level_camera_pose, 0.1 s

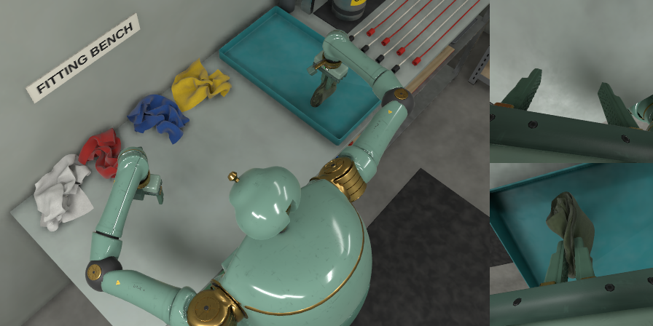R 293 1431 1131, -1 100 2, -73 -2 69, 10. L -288 1396 671, 0 100 0, 99 0 -14, 80. Base. Camera 2330, 1 87 49, 100 -1 0
R573858533499600502427498569010 L428849418500600500599500486080 B500500500

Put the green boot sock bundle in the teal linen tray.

R575860532493600507428490569005
